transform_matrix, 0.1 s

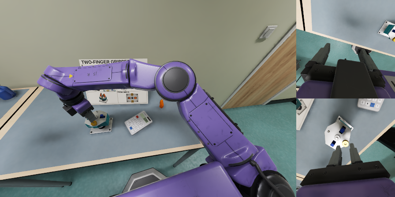R 429 176 960, 0 0 -100, -76 -65 0, 28. L 398 481 1074, 0 0 -100, 0 -100 0, 94. Base. Head -15 48. Camera 126 -20 1355, 65 -17 -74, -26 -97 0
right matrix: 0.649 -0.761 0.004 0.429 -0.761 -0.649 -0.002 0.176 0.004 -0.002 -1.000 0.960; gripper: 0.028
left matrix: 1.000 0.000 0.000 0.398 0.000 -1.000 0.000 0.481 0.000 0.000 -1.000 1.074; gripper: 0.094
base: 0.000 0.000 0.000
head: -0.262 0.838

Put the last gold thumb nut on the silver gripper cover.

right matrix: 0.693 -0.721 0.005 0.430 -0.721 -0.693 -0.002 0.174 0.004 -0.002 -1.000 0.967
left matrix: 1.000 0.000 0.000 0.399 0.000 -1.000 0.000 0.481 0.000 0.000 -1.000 1.074
